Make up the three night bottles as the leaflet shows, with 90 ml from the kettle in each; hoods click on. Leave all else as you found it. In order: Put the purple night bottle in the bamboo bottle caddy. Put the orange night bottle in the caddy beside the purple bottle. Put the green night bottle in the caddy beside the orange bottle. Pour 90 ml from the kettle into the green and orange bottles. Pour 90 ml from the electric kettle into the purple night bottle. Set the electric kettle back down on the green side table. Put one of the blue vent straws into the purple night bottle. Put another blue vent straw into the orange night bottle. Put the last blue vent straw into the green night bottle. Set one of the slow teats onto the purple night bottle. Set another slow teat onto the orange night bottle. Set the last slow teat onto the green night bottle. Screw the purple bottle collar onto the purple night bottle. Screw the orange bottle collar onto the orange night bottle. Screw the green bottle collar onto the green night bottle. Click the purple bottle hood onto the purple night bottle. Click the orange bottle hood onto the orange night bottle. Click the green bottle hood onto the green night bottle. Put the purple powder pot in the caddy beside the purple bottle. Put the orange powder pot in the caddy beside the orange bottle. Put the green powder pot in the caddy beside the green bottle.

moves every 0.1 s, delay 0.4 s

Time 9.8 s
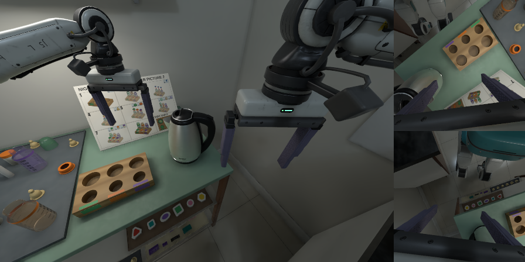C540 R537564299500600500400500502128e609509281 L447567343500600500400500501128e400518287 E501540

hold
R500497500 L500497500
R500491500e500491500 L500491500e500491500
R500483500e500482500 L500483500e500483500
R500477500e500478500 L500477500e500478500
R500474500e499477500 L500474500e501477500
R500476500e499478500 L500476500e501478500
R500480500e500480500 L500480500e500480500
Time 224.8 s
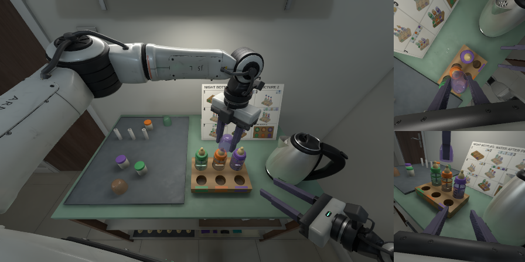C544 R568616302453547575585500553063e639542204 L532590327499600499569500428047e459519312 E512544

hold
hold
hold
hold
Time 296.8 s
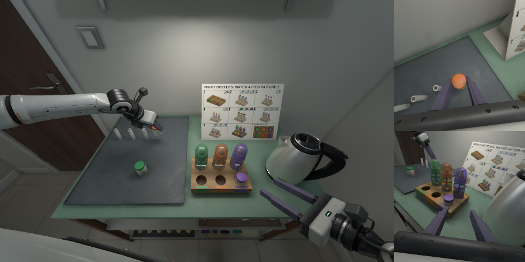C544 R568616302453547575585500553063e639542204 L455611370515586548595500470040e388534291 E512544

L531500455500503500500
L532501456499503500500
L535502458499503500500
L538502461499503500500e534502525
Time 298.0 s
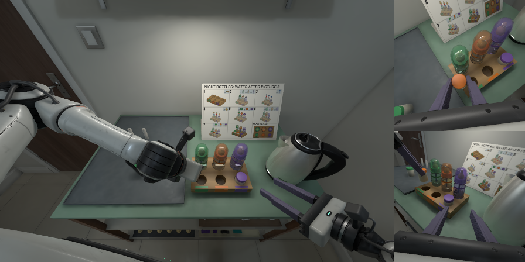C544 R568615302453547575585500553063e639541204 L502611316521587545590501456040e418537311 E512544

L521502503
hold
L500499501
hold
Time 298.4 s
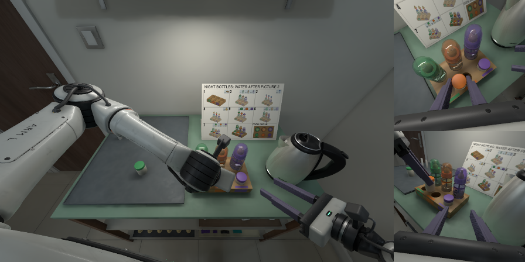C544 R568615302453547575585500553063e639541204 L523613312523587544588501453040e441540315 E512544

hold
hold
hold
hold
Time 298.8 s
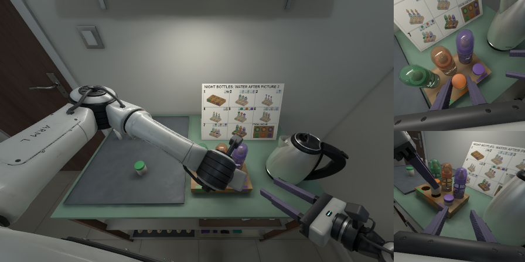C544 R568615302453547575585500553063e639541204 L529613313523587544588500453040e446541315 E512544

hold
hold
hold
hold
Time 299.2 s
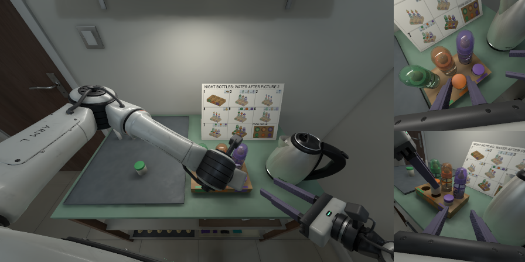C544 R568615302453547575585500553063e639541204 L529613313523587544588500453040e446541315 E512544

L500507499
L500513499
L500517499
L500519499
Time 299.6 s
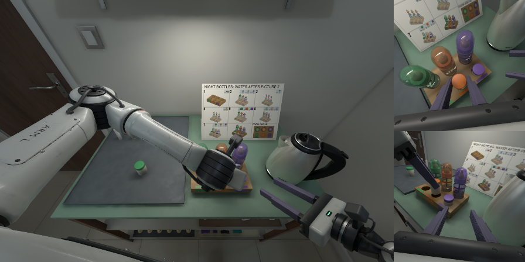C544 R568615302453547575585500553063e639541204 L529613313523587544588500453040e446541315 E512544

L500517500e501508499
L500512500e502504499
L500506500
hold
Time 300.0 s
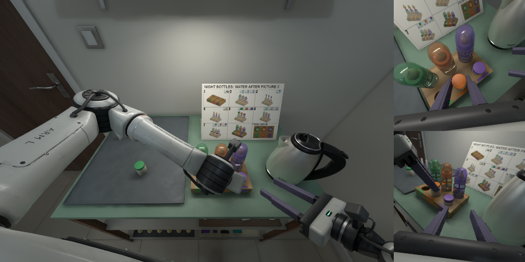C544 R568615302453547575585500553063e639541204 L529618313523587544588500453040e446544314 E512544

hold
hold
hold
hold
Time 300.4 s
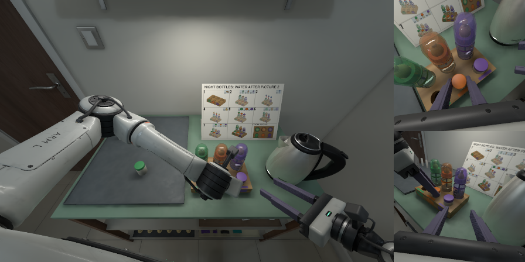C544 R568616302453547575585500553063e639542204 L529624313523587544588500453040e447547314 E512544

L500500500
hold
hold
hold
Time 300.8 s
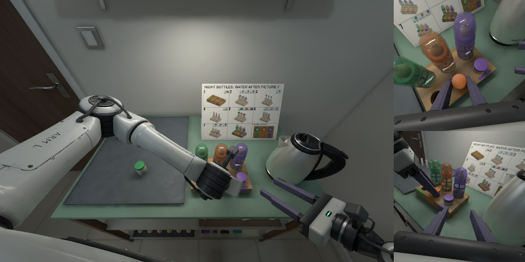C544 R568616302453547575585500553063e639542204 L529624313523587544588500453040e447547314 E512544

hold
hold
hold
hold
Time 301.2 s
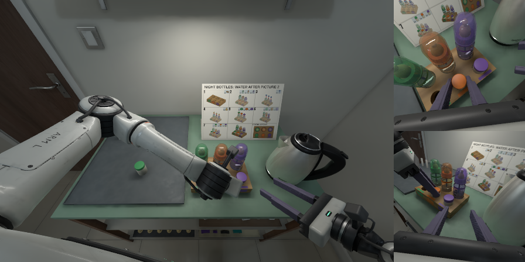C544 R568616302453547575585500553063e639542204 L529624313523587544588500453040e447547314 E512544

L500500500500500500520
hold
hold
hold
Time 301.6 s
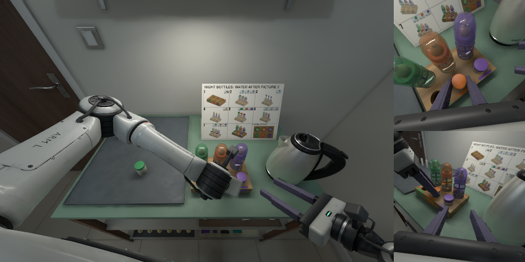C544 R568616302453547575585500553063e639542204 L529624313523587544588500453040e447547314 E512544

hold
hold
hold
L498490497
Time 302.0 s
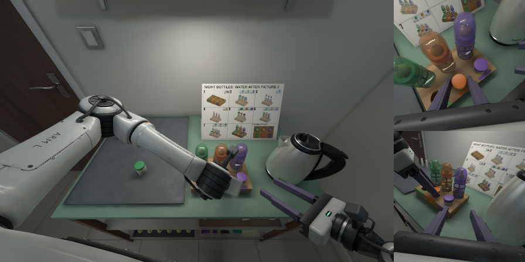C544 R568616302453547575585500553063e639542204 L529624313523587544588500453057e447547314 E512544

L494479495
L486477496
L476483498499500501500
L464489501497500501500e462486499
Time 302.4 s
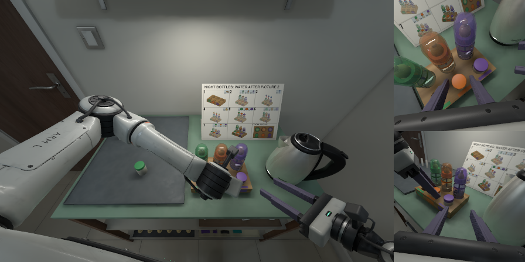C544 R568616302453547575585500553063e639542204 L529624313523587544588500453060e447547314 E512544

L453493504495500502500
L447496506494500503500
L447498508494500504500
L447501510494501504500e444489479
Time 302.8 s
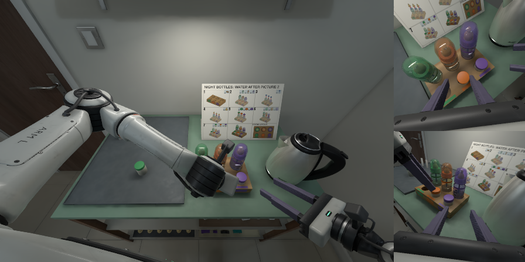C544 R568616302453547575585500553063e639542204 L524616311523587544588500453060e441542315 E512544

L447502511494501504500e446489472
L446502511493500504500e450493468
L446502512493500504500e454494465
L447502513494500504500
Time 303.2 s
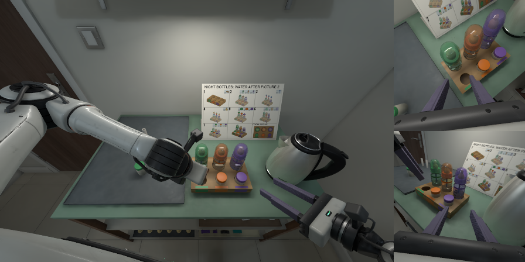C544 R568615302453547575585500553063e639541204 L500613313520591536588500452060e416537310 E512544

L447502512494500505500
L449503511494500504500
L451503510494500504500
L457503509496500503500
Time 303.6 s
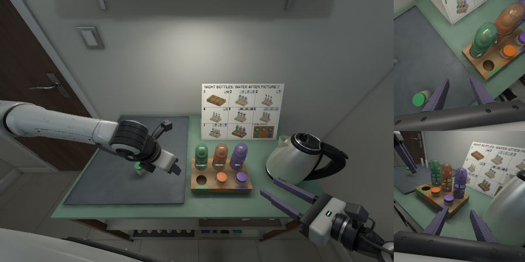C544 R568615302453547575585500553063e639541204 L476614318516595527587499452060e392533295 E512544

L464504508498500502500
L477503505499500502500
L492501502
hold
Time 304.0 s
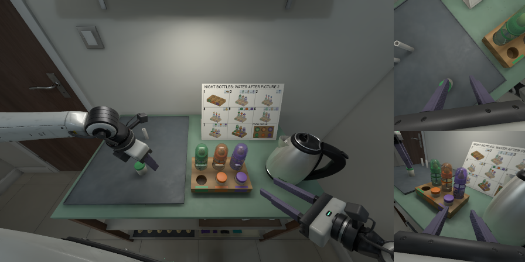C544 R568615302453547575585500553063e639541204 L453615323510598518587499452060e379534280 E512544

L500500500
hold
hold
hold
